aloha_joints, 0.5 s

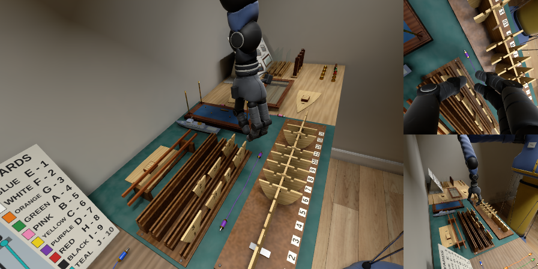R joints 87 38 -116 109 -62 -5 23, 641 -165 136, -8 8 -99, -72 69 11, 16, tips 0 -20 176, 15 19 178, -15 19 178. Torso joints 873. Base. Camera 571 337 509, 34 -73 -59, -93 -34 -12
[1.524, 0.656, -2.020, 1.901, -1.083, -0.088, 0.402, 0.11, 0.000, -0.020, 0.176, 0.015, 0.019, 0.178, -0.015, 0.019, 0.178, 0.873, 0.000, 0.000, 0.000]

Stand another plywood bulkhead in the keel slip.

[1.560, 0.543, -2.085, 1.718, -1.076, 0.011, -0.172, 0.11, 0.000, -0.020, 0.176, 0.015, 0.019, 0.178, -0.015, 0.019, 0.178, 0.874, 0.000, 0.000, 0.000]
